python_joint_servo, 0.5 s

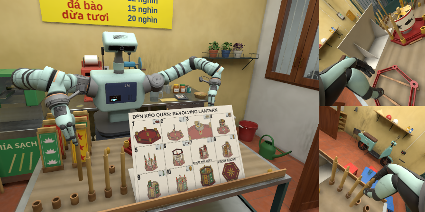R joints 99 69 -78 80 -108 68 -155, 636 -252 215, 2 25 -97, 100 -6 1, 3, tips 13 27 104, 13 49 105, 5 38 53. L joints 47 117 -40 108 148 -61 -13, 420 411 186, 0 0 -100, -82 57 0, 40, tips 13 -13 104, 18 -66 105, 4 -66 105. Torso joints 263. Base. Camera 1193 -221 510, -87 37 -33, 39 92 3
right.servo_j([1.732, 1.206, -1.357, 1.389, -1.876, 1.195, -2.704])
right.gripper.move(0.003)
right.move_thumb(0.013, 0.027, 0.104)
right.move_index(0.013, 0.049, 0.105)
right.move_middle(0.005, 0.038, 0.053)
left.servo_j([0.816, 2.044, -0.692, 1.885, 2.580, -1.059, -0.221])
left.gripper.move(0.040)
left.move_thumb(0.013, -0.013, 0.104)
left.move_index(0.018, -0.066, 0.105)
left.move_middle(0.004, -0.066, 0.105)
torso.move(0.263)
base.move(0.000, 0.000, 0.000)

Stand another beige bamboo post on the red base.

right.servo_j([1.795, 1.298, -1.336, 1.743, -1.949, 1.262, -2.481])
right.gripper.move(0.000)
right.move_thumb(0.014, 0.035, 0.102)
right.move_index(0.015, 0.041, 0.103)
left.servo_j([0.815, 2.042, -0.691, 1.884, 2.578, -1.060, -0.219])
left.move_middle(0.004, -0.067, 0.105)
